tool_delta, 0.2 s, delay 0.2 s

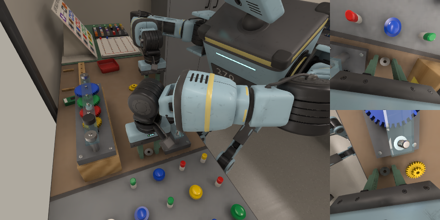R -39 444 672, 0 100 0, -93 0 -38, 38. L -28 444 304, 0 100 0, -93 0 -38, 38. Base. Camera 458, 3 66 75, 100 -5 0

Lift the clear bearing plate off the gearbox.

R500500485500500500500 L500501485
